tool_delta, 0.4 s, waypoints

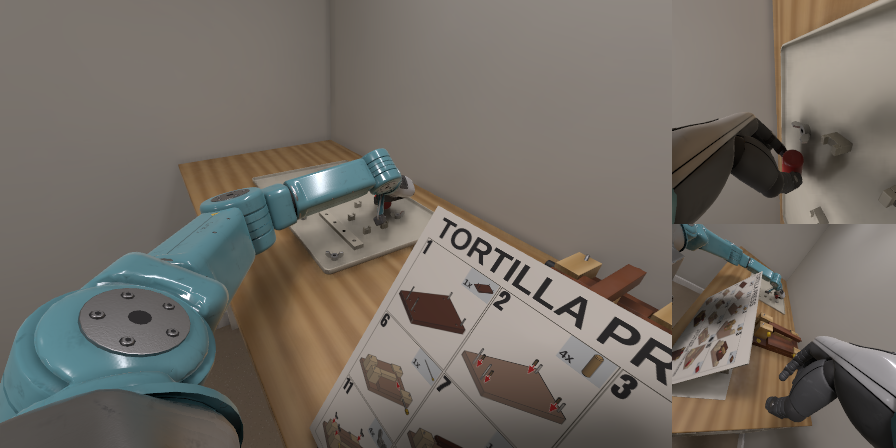R 360 106 -113, 0 100 0, 0 0 100, 17, tips 15 24 124, 15 69 125, 7 44 74. L 128 372 734, -28 68 68, -93 0 -38, 14, tips 15 -25 124, 15 -63 125, 7 -45 62. Base. Head 60 31. Camera 409, 0 52 86, 100 0 0

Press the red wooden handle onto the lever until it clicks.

R500500500500500500501t500500500i500500500m500500500 L502500502500500500486t502483495i503516494m500500500 B500500500
